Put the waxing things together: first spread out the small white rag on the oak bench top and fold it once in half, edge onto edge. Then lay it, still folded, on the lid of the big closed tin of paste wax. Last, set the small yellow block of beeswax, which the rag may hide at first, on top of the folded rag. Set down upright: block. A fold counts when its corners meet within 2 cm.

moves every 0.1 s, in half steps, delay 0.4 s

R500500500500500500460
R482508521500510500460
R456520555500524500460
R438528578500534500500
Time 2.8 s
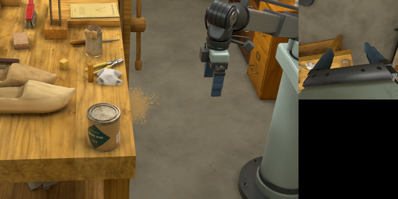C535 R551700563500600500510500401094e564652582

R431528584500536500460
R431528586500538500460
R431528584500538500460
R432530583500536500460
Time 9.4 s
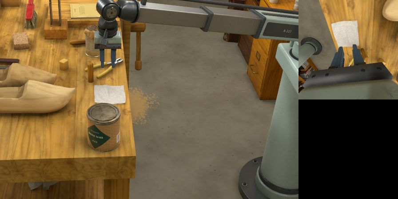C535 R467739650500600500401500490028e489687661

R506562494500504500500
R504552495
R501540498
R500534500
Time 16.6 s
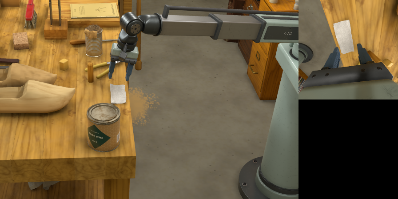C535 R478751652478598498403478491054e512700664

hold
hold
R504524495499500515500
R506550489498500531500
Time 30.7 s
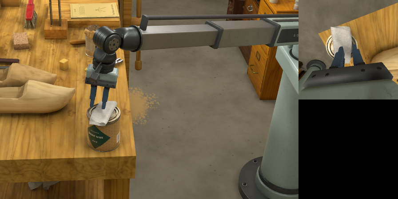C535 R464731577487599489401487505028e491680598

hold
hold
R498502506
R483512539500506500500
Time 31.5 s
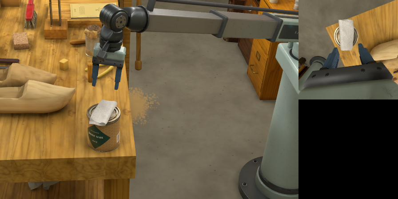C535 R470716582489599491401490505059e495667602

R459528596497514497500
R459528596497512497500
R460528594499512497500
R458528593498512499500
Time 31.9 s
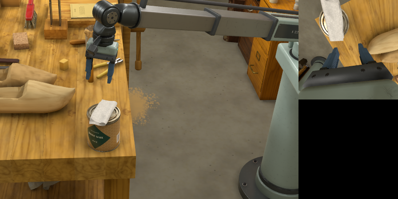C535 R463721600490599491401491513059e488671618

R457526595498512499500
R460524592499512497500
R460526594499514497500
R459528596498514499500
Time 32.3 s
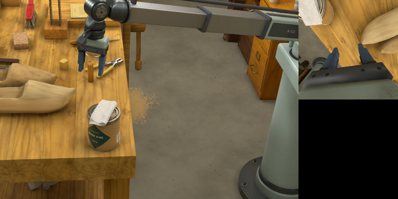C535 R454727620491599490403493522059e480677638

R460528592498512499500
R460526592497512497500
R460526592497514497500
R460526592499514497500
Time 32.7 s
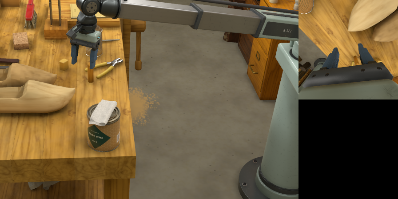C535 R445733641491599489405495532059e472682657

R461526590498514499500
R461526590498512499500
R463526585498510499500
R460526586499510497500
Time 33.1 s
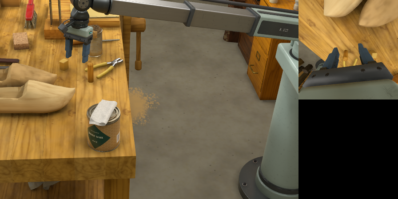C535 R436739661492599488409497541059e464688676

R464524581499510497500
R479514550
hold
hold
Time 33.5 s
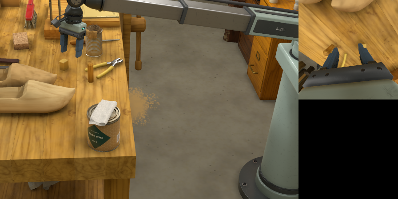C535 R428744680492599487413499549059e457693694

R487530500
R477558501
R477566499
R488554498
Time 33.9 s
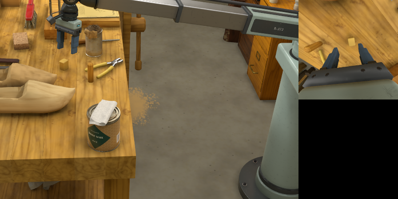C535 R423748691492599487415500553059e452696704

R493548496
R496542494
R497524495
hold
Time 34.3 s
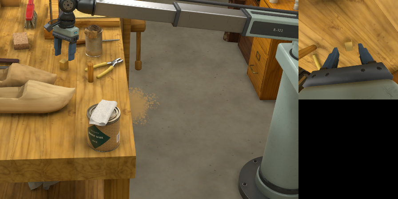C535 R420757691492599487415500553059e448704704

R500502500
R500500500500500500497
hold
hold
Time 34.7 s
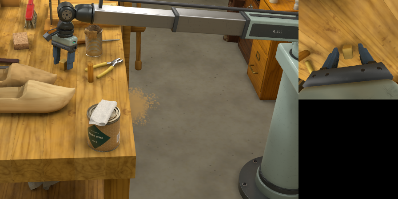C535 R419765690492599487415500553059e448712703

R500500500500500500497
hold
R500500500500500500497
hold
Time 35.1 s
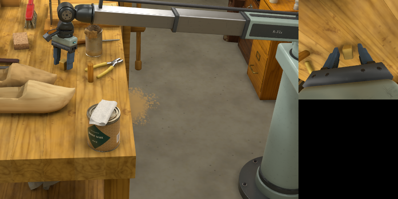C535 R419765690492599487415500553056e447712703

R502500501500500500497
hold
R500500500500500500497
hold
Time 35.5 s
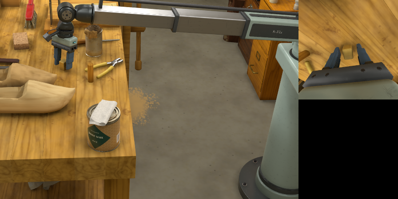C535 R419765690492599487415500553050e448712703

R500500500500500500497
hold
R500500500500500500497
hold
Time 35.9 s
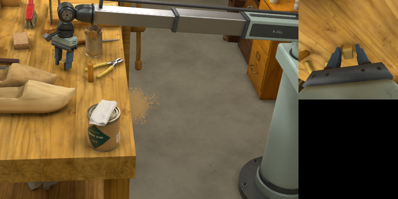C535 R419765690492599487415500553044e448712703

R500500500500500500497
hold
R500500500500500500497
hold
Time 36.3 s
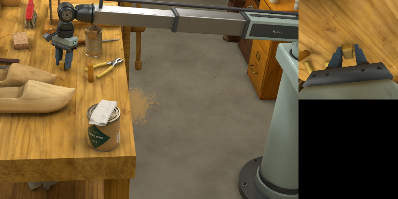C535 R419765690492599487415500553038e448712703

R500500500500500500497
hold
R500500500500500500497
hold
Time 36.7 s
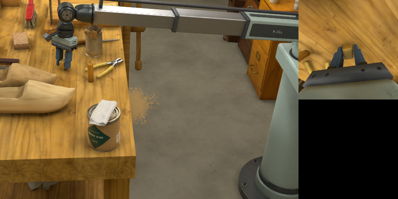C535 R419765690492599487415500553032e448712703

R500500500500500500497
R500500500500500500497
R500500500500500500497
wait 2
R503472492
R509446480
R520444452
R531458426
R541468410
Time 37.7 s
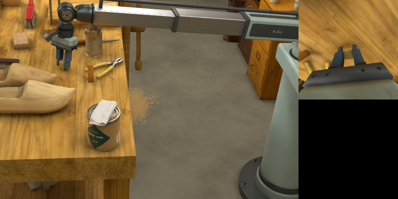C535 R419765690492599487415500553029e448712703

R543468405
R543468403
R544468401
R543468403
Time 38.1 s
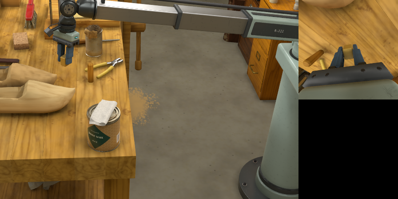C535 R423755681492599487415500553029e451703695

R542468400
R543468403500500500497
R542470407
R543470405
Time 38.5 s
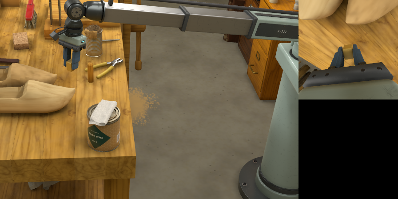C535 R432748660492599487415500553029e460696676

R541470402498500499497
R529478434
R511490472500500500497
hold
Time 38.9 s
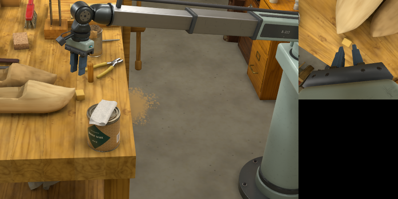C535 R441741639492599487415500553024e468690657

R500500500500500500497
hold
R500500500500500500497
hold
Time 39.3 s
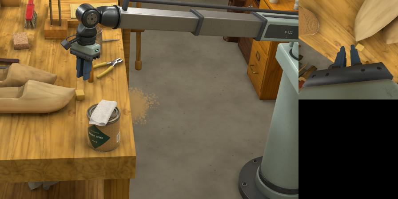C535 R447737625492599487415500553018e473686644

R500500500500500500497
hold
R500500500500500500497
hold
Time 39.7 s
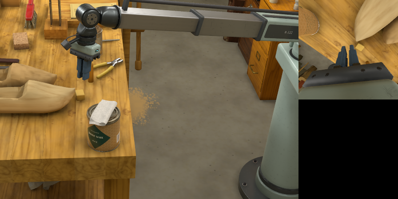C535 R447737625492599487415500553012e473686644

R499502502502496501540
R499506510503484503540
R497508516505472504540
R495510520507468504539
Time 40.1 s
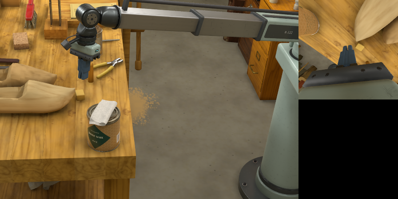C535 R447737625492599487415500553000e473686644

R495512520507466504500
R497512520507466504500
R497512522507468504500
R495510520507468504500
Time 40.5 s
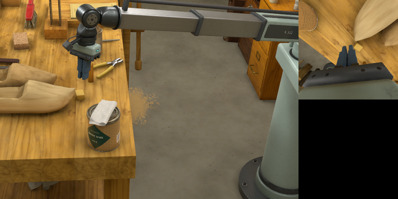C535 R447738627491599488410497544012e473687645

R495512520507468504500
R495512520507468504500
R495510521505468504500
R495510521507466504500
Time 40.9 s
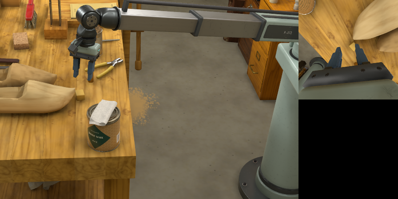C535 R446740631491599491402492520042e473689647

R495512520507468504500
R496512518507468504500
R496508518505472504500
R499504510503484503500
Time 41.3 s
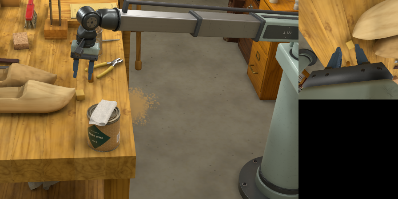C535 R445743636489599494401489495042e473691650

hold
hold
R497528497500500500500
R495556496
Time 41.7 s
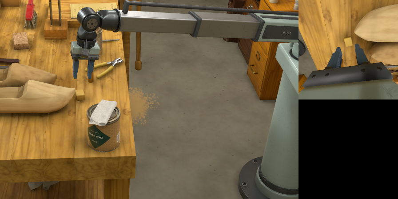C535 R444745640487599496405487472042e474693653

R492568497
R494562498
R494552498
R496542499
